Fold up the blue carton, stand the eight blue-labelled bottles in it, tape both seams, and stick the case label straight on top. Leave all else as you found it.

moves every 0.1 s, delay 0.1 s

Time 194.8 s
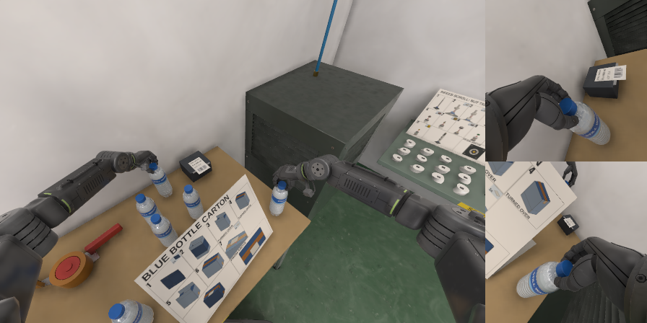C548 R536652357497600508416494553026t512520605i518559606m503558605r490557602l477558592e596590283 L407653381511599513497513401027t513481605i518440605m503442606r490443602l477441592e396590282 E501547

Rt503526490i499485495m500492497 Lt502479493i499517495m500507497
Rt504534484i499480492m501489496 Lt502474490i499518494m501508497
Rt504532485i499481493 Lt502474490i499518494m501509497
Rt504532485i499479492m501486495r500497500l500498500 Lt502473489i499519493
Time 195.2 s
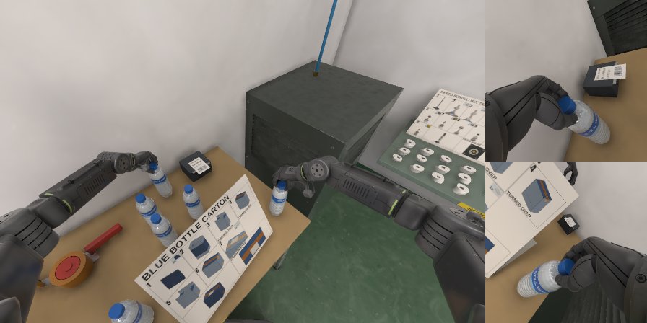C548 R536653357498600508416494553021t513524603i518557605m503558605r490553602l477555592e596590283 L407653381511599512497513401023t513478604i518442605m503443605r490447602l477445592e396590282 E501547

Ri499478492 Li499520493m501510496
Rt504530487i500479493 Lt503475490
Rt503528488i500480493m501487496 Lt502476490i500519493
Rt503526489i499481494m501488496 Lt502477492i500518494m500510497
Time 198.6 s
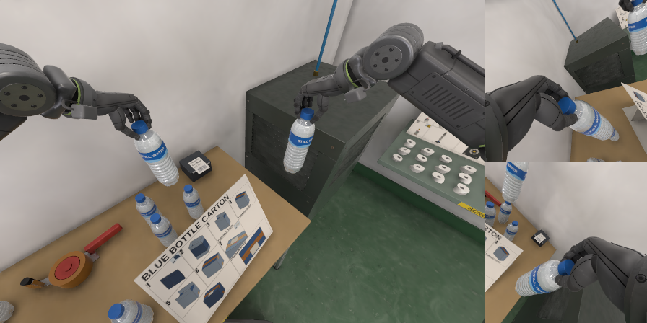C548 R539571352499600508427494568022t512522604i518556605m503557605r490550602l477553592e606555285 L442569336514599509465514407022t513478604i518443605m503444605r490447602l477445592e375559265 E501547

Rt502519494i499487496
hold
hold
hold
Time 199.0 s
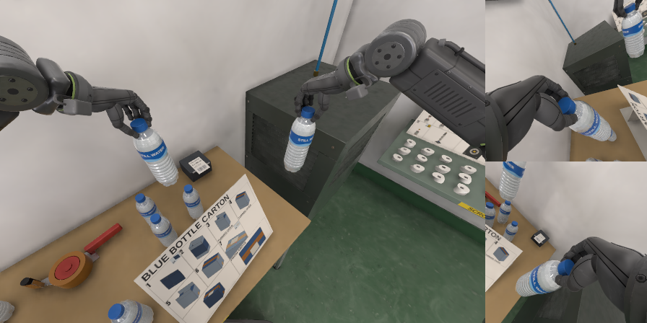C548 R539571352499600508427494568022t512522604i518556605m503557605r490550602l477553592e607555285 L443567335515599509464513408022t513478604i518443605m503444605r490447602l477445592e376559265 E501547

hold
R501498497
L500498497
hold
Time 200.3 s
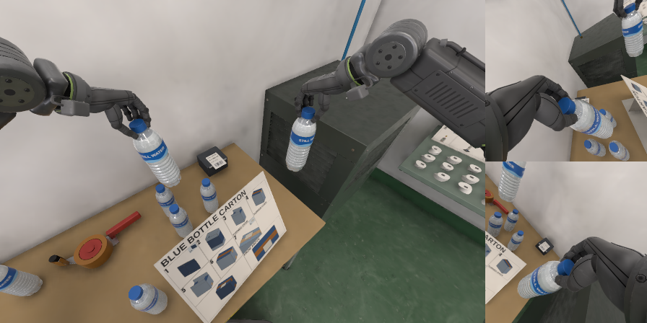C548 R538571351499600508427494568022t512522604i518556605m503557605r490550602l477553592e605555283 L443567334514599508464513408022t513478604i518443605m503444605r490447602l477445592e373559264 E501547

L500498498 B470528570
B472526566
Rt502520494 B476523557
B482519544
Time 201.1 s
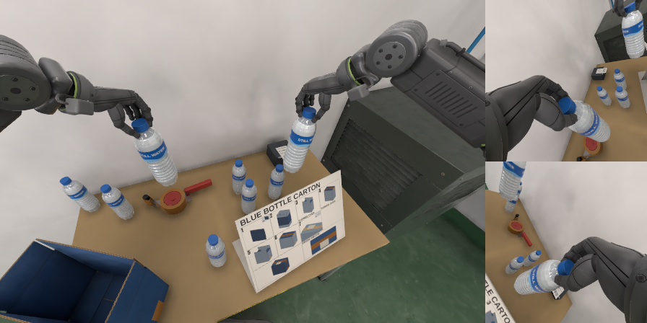C548 R540570352500600508427494568022t514522604i518556605m503557605r490550602l477553592e609555286 L444567335515599508464513408022t513478604i518443605m503444605r490447602l477445592e378559267 E501547

B487531540
B482543554
B477551564
B475554569
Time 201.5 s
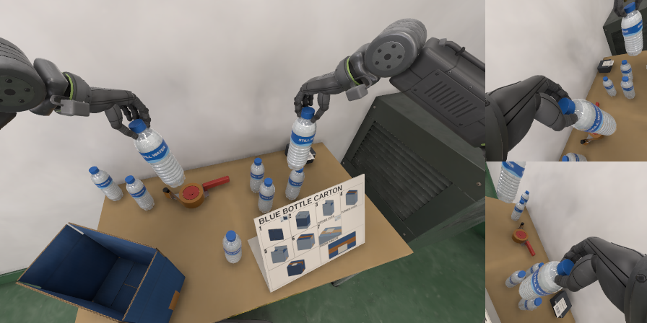C548 R537571351499600508427494568022t513522604i518556605m503557605r490550602l477553592e602555283 L442567334514599508464513408022t513479604i518444605m503444605r490447602l477445592e371558263 E501547

B476553569
B478548563
Lt502480494i499516494m501506498 B481541553
B486531539
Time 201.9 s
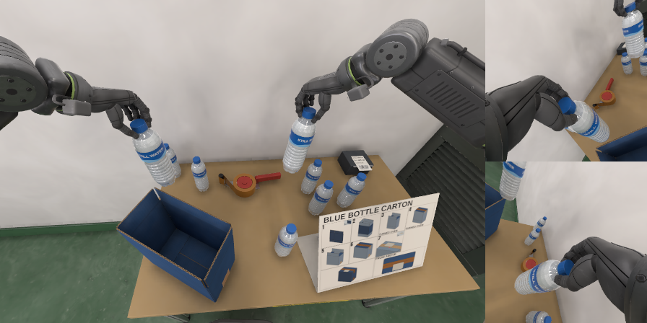C548 R540570352500600508427494568022t514522604i518556605m504557605r490550602l477553592e610555284 L444567334515599508464513408022t513479604i518443605m503444605r490447602l477445592e378559266 E501547

Rt500520493m500491496 L504497499 B493518523
Lt502479493i500516494
Lt503478493m500507498
Lt503477492
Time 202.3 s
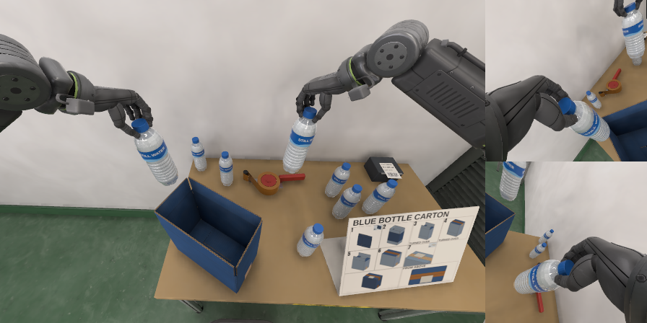C548 R540570352500600508427494568022t513522604i518556605m503557605r490550602l477553592e610555285 L444567335515599508464513408023t512479604i517444605m504444605r490447602l477445592e379559268 E501547

Lt503476492i499517494
Lt503477492i499516494
Rt501521493i500487496
hold
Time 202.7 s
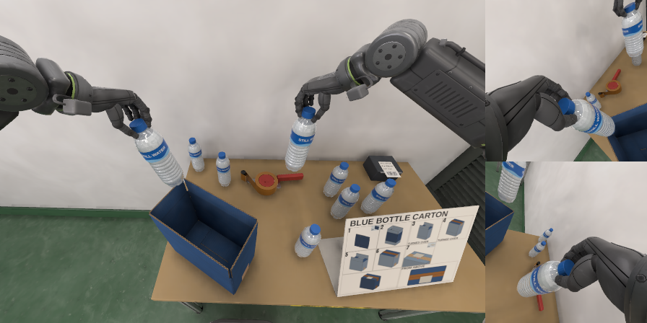C548 R539571352499600508427494568022t513522604i518556605m503557605r490550602l477553592e606555284 L443567334514599508464513408022t512479604i518444605m503444605r490447602l477445592e374559265 E501547

Lt503478493
hold
hold
Lt504479493i499515494
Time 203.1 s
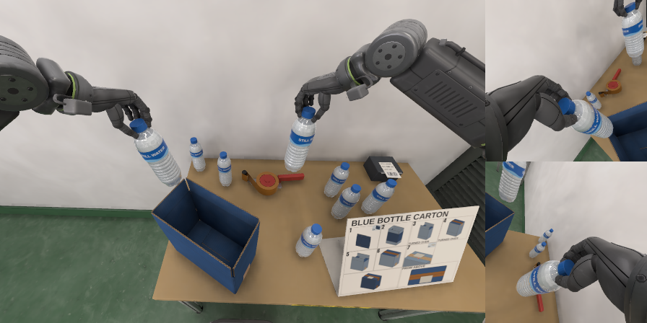C548 R539571352499600508427494568022t512522604i519556605m503557605r490550602l477553592e607555284 L443567335514599508464513408022t512479604i518444605m503444605r490447602l477445592e376559266 E501547

Li499515495
Lt503480494m501506498
L504499495500504501500
L513502491498513502500e502498506
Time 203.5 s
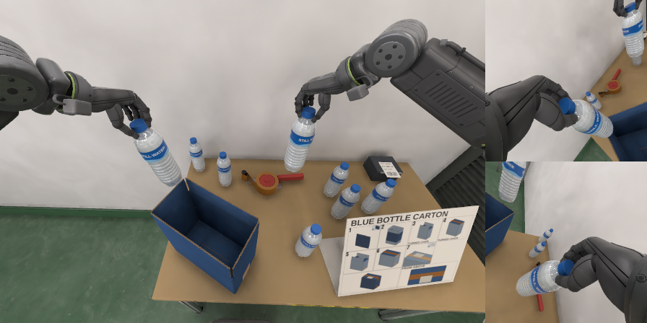C548 R539571352499600508427494568022t512522604i519556605m503557605r490550602l477553592e607555285 L443567334514599508464513408022t513479604i518444605m503444605r490447602l477445592e376559266 E501547

Re500494498 L523505485497523503500e505496510
L530507480496530504500e506495514
R501497497e502493499 L533507476496534504500e508497517
R501498496e501494499 L533507474496536504500e509496519
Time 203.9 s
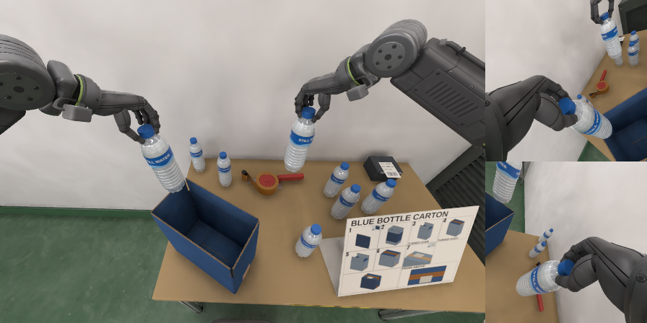C548 R539571352499600508427494568022t512522604i519556605m503557605r490550602l477553592e607554284 L449569331512599503445509417022t513479604i518444605m503444605r490447602l477445592e376558267 E501547

R501497497500501500500 L531505474496537503500e512495521
R501498497 L530504473497538502500e511493520
R501498497t503521493m501490496 L529502473497537500500e513494521
R501498496 L527501473498537498500e511493519
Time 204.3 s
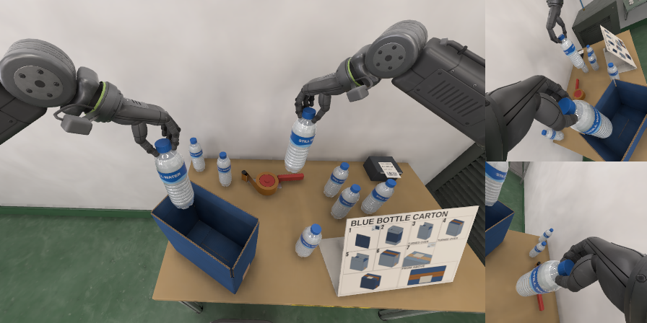C548 R539571351500600508427494568022t512522604i519556605m503557605r490550602l477553592e608553283 L459572323507600495416503445022t513479604i518444605m503444605r490447602l477445592e379557273 E501547

R502497496 L526499473498537496500e512497519
L524497473499537494500e512495519
R501497497501501500500 L522494475500535493500e512497518
R501498497e500499499 L519493477500532492500e511495515
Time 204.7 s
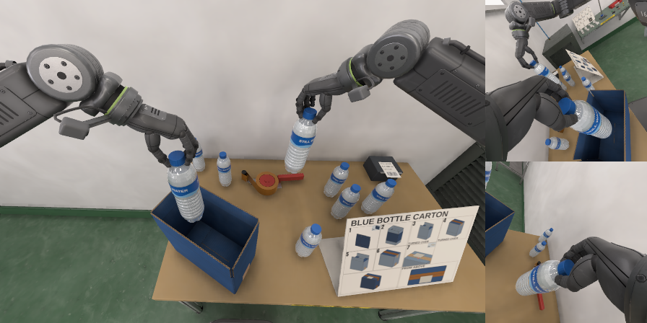C548 R539571351499600508427494568022t513522604i519556605m503557605r490550602l477553592e608552283 L468572314507599490401505484022t513479604i518444605m503444605r490447602l477445592e383555279 E501547

Re500503501 L514494482500525493500e510496512
L508495489500515495500e507496508
hold
L501498497
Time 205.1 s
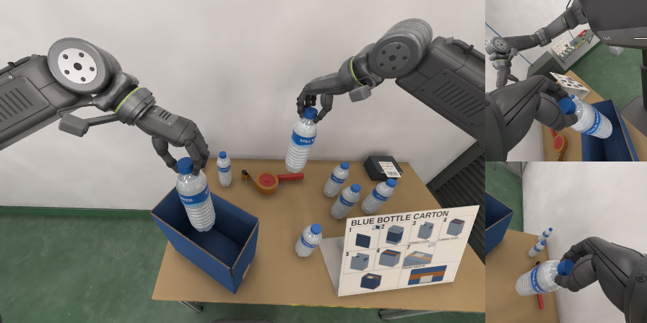C548 R540570351500600508428494569022t513522604i519556605m503557605r490550602l477553592e608552283 L473570308511599488402513515022t513479604i518444605m503444605r490447602l477445592e386553283 E501547

hold
hold
hold
hold
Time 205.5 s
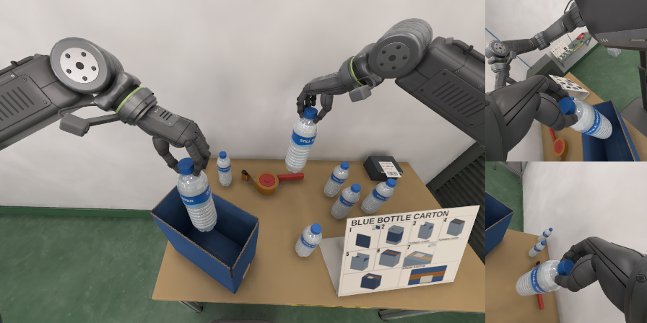C548 R540570351500600508428494569022t513522604i519556605m503557605r490550602l477553592e608553283 L473570308512599488402513516022t513479604i518444605m503444605r490447602l477445592e386552283 E501547

L499498498t503481494i499514495
hold
hold
Lt503480493i499515494
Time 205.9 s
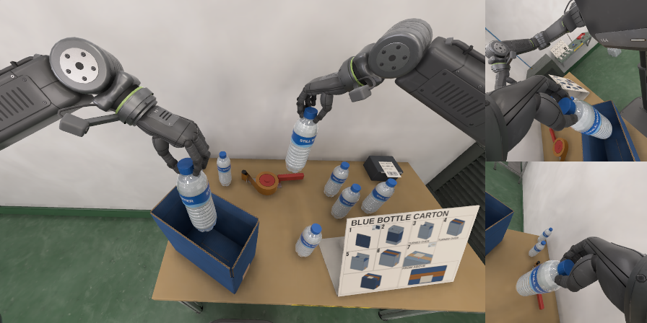C548 R540570351500600508428494569022t513522604i519556605m503557605r490550602l477553592e608553283 L473570308511599488402513516022t513479604i518444605m503444605r490447602l477445592e386552283 E501547

hold
Lt502479493m500506497
Lt503477492i499516494m500507497
L501504499t503475491i499517493
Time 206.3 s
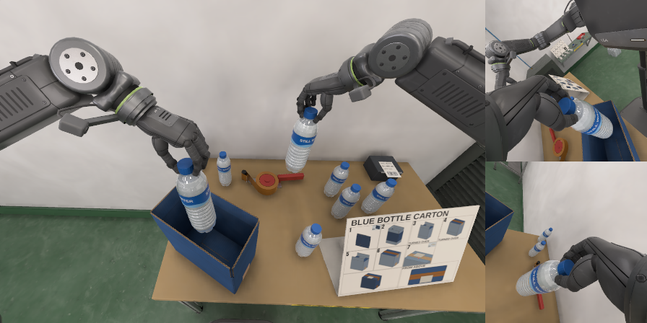C548 R540570351500600508428494569022t513522604i519556605m503557605r490550602l477553592e608553283 L473570308511599488402513516022t514479604i518444605m503444605r490447602l477445592e386552283 E501547

L504516502
L505530503
L503542500
L499548496
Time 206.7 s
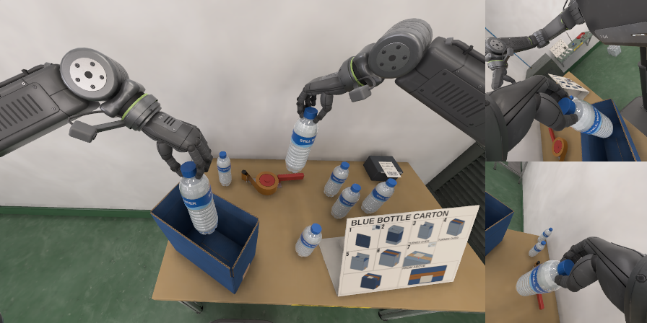C548 R540570351500600508428494569022t513522604i519556605m503557605r490550602l477553592e608553283 L474575309511599487402513516022t514479604i518445605m503444605r490447602l477445592e386554283 E501547

L495550491500500500500e493517489
R499497497 L494550488t502476492e493516488
L494551487e494517488
L496553488e496519490
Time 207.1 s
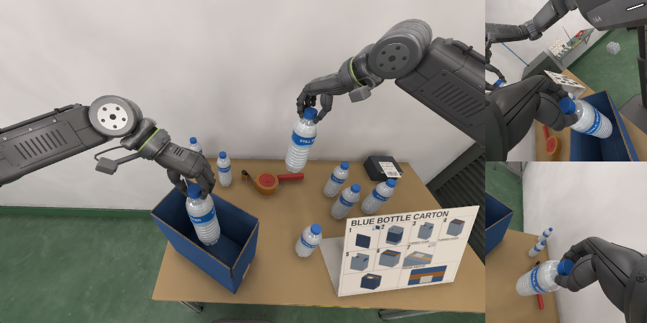C548 R540570351500600508428494569022t513522604i519556605m503557605r490550602l477553592e608553283 L473592307511599487402513516022t514479604i518445605m503444604r490447602l477445592e384561280 E501547

L497555490t502477492i499516494e499519493
L499557492e500519495
L500558492
L501559492
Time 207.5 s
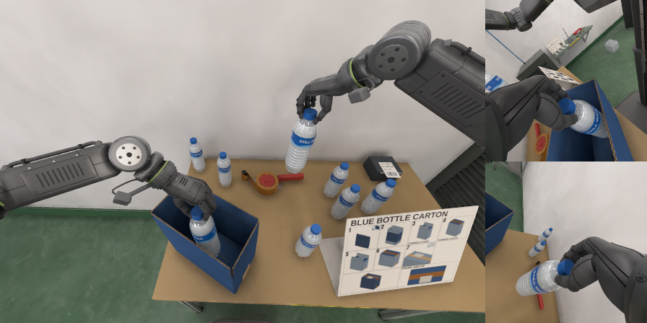C548 R540571351500600508428494569022t513522604i519556605m503557605r490550602l477553592e608553283 L472611305511598487402513516022t513479604i517445604m503444604r490447602l477445592e383568277 E501547

L501561493
L500562494
L500559495
L500551495t501478493m501506498
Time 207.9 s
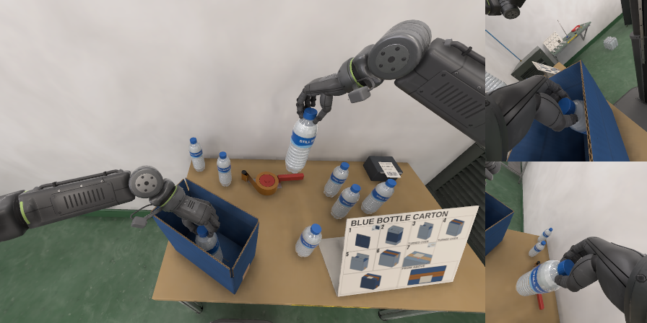C548 R540571351500600508428494569022t513522604i519556605m503557605r490550602l477553592e608553283 L472632303511598487402514516022t513479604i517444605m503444604r490447602l477445592e384576276 E501547

L500539496e508516502
L500528497e507511503
L500521498e506508503
L500515498
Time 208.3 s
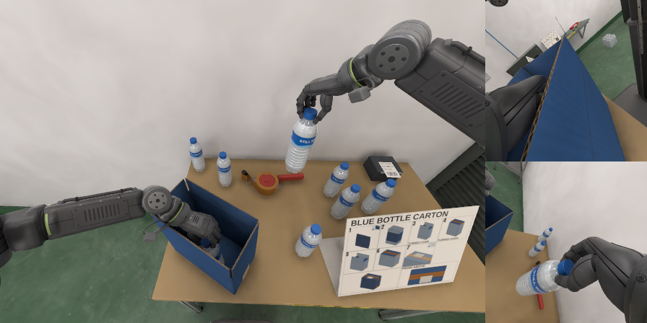C548 R540571351500600508428494569022t513522604i519556605m503557605r490550602l477553592e608553283 L473647302511598487402513517022t512479604i517445605m503444604r490447602l477445592e387582276 E501547

L500508499
hold
hold
L500502498
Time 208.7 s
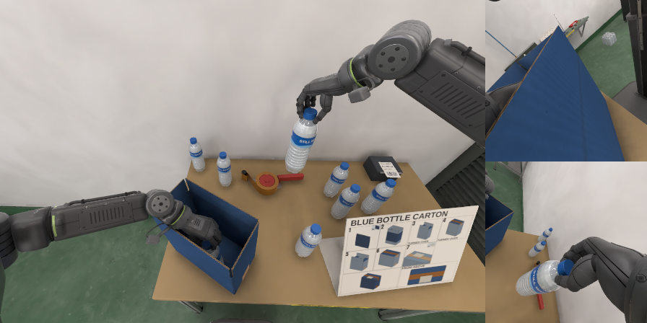C548 R540571351500600509428494569022t513522604i519556605m503557605r490550602l477553592e608553283 L472651302510599487402512517022t512479604i517445605m503444604r490447602l477445592e388583277 E501547

hold
L500503498t503482495i500512496m501505498
Lt501493499i500505499m500502500
L501504497t500501500i500499500m500499500
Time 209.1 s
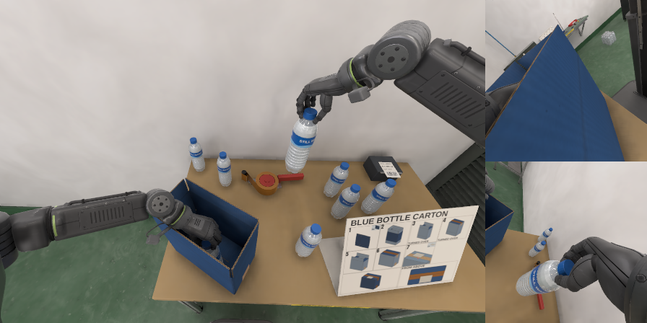C548 R540571351500600508428494569022t513522604i519556605m503557605r490550602l477553592e608553283 L472651303509599488402511517022t512479604i517444605m503444604r490447602l477445592e388583277 E501547

Lt500501500r500498500l500498500
Lt500501500i500499500m500498500r500497500l500497500
Lt500501500i500498500m500497500r500497500l500497500
L501503497t500505500i500495500m500495500r500494500l500494500
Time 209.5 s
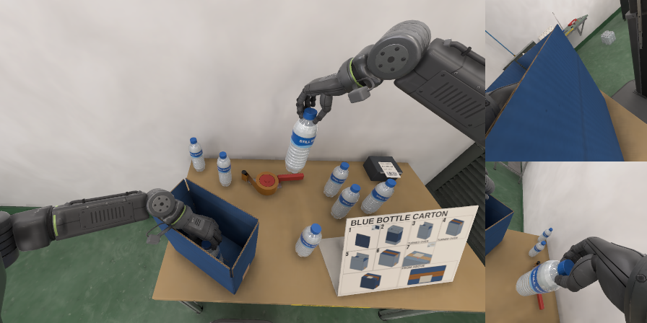C548 R540571351500600509428494569022t513522604i519556605m503557605r490550602l477553592e608553283 L472651303509599488402511517027t512482604i517442605m503442605r490446602l477444592e388583277 E501547

L503500496i500494500m500495500r500491500l500491500
L505496494t501503500i500494500
L506486494t501500500i500496500
L504475496
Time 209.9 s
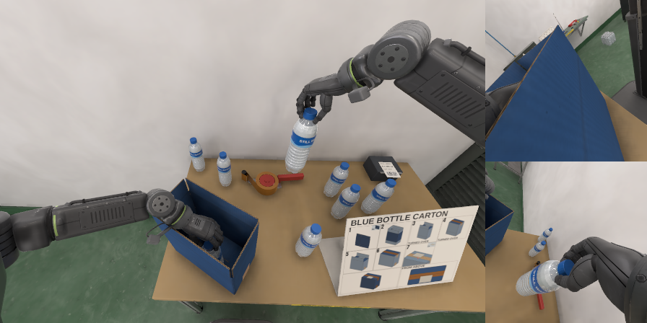C548 R540571351500600508428494569022t513522604i519556605m503557605r490550602l477553592e608553283 L473651302510599487402512517037t512486604i518435605m503437605r490437602l477435592e388583277 E501547

L503463499i500502500
L503456502m501500500
L504450504
L504445506e497478507
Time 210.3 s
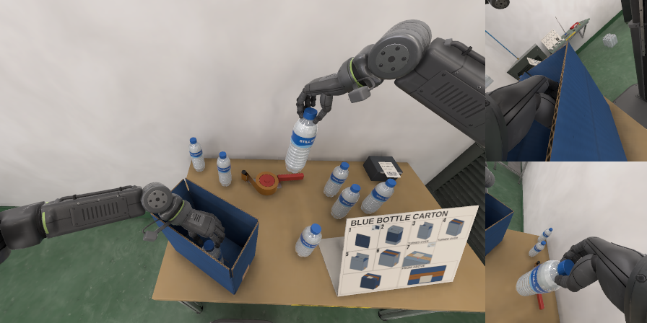C548 R540570351500600509428494569022t513522604i519556605m503557605r490550602l477553592e608553283 L474641302511599487402513516037t512485604i518435605m503436605r490436602l477434592e386580277 E501547

R498498498 L502438507500499500500e496473507
R493498495500498500500 L498434508500497501500
R475498486500493500500 L480441509500487502500
R455498476500488500500 L460454511500476503500
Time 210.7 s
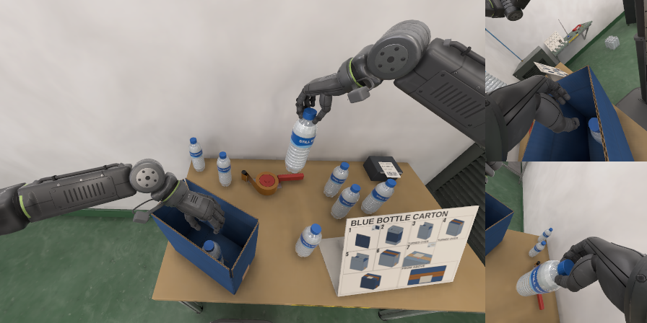C548 R539571350500600508428494569022t513522604i519556605m503557605r490550602l477553592e608553283 L475621304511599488402513515037t513485604i518436605m504436605r490436602l477434592e384571278 E501547

R438498468500484500500 L444467513500468503500
R430497464500482500500e472496525 L435475514501464504500
R429498463500481500500e469495526 L433479514500463504500
R430498464500480501500 L434479515500462505500
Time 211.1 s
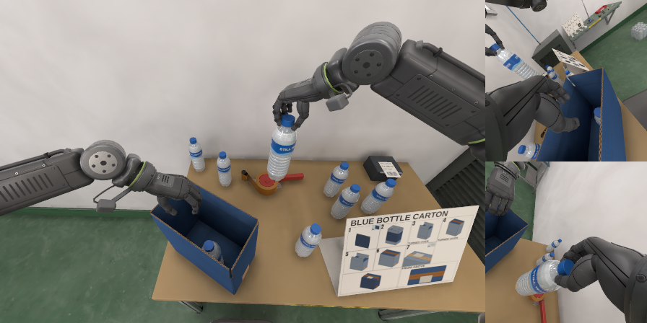C548 R522571342499600508418494557022t513522604i519556605m503557605r490550602l477553592e602553289 L460608309511599492402509485037t513485604i518436605m504436605r490436602l477434592e375562264 E501547

R431498464499480501500 L435480514500462505500
R431498464499480501500 L436480514501462506500
R431498464500481501500 L435480515501462506500
R431498464500481501500 L434480515501463506500
